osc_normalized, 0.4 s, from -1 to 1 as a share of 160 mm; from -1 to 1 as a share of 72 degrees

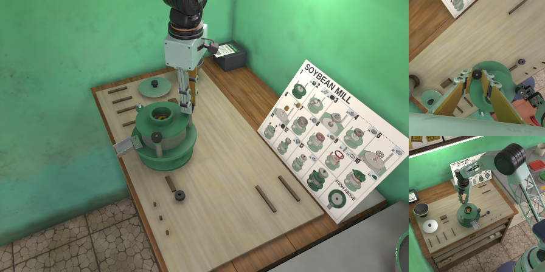R 760 251 189, 0 0 -100, -71 -70 0, 29. Base. Camera 463 -462 835, 31 62 -72, 90 -44 0

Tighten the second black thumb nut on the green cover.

[0.000, 0.000, 0.000, 0.000, 0.000, 0.003, 0.50, 0.000, 0.000, 0.000]
